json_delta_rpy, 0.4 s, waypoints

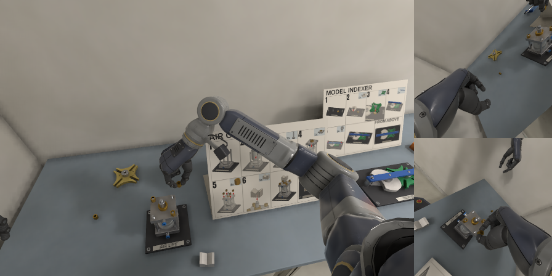R 465 -55 189, 0 0 -100, -11 99 0, 1, tips 15 36 124, 16 58 125, 7 45 63, -10 43 56, -22 41 51. L 397 333 232, 0 0 -100, -94 34 -1, 12, tips 15 -28 124, 15 -66 125, 7 -44 74, -10 -40 66, -21 -39 60. Base. Head -18 42. Camera 113 -25 672, 71 -23 -67, -31 -95 0

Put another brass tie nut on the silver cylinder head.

{"right": {"position": {"x": 7.4, "y": 26.9, "z": -38.5}, "rotation": {"roll": 0.0, "pitch": -0.3, "yaw": 7.5}, "thumb": {"thumb_x": 1.5, "thumb_y": 13.3, "thumb_z": -4.2}, "index": {"index_x": 2.5, "index_y": -13.4, "index_z": -4.8}, "middle": {"middle_x": 0.0, "middle_y": 0.0, "middle_z": -0.1}, "ring": {"ring_x": -0.1, "ring_y": 0.2, "ring_z": -0.1}, "little": {"little_x": 0.6, "little_y": -0.8, "little_z": 0.7}}, "left": {"position": {"x": 0.1, "y": 0.5, "z": -0.3}, "thumb": {"thumb_x": 0.3, "thumb_y": 0.2, "thumb_z": 0.0}, "index": {"index_x": -0.3, "index_y": 0.1, "index_z": 0.0}, "middle": {"middle_x": 0.0, "middle_y": 0.6, "middle_z": -0.4}, "ring": {"ring_x": 0.0, "ring_y": 0.1, "ring_z": -0.2}, "little": {"little_x": 0.5, "little_y": 0.1, "little_z": -0.6}}, "base": {"forward": -0.1, "left": -0.1, "turn_left": 0.0}, "head": {"pan": 0.1, "tilt": 0.0}}
